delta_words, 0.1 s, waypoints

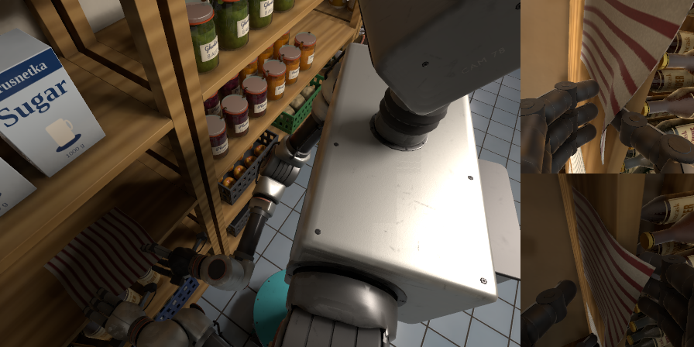R -275 796 261, -89 36 29, 33 93 -16, 55, tips 0 -37 145, 23 35 146, 0 35 146, -23 35 146. L -378 793 136, -83 36 42, 34 93 -13, 8, tips 0 9 144, 23 -16 147, 0 -16 148, -23 -16 147. Base. Camera 1798, 2 83 56, 100 -3 0

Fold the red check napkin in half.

R left 1 down 1 tipaway 0 open 1t500499500i500500500m500500500r500500500 L right 0 tipnear 1 close 8t500498500i500501500m500510498r500501500 B500501501
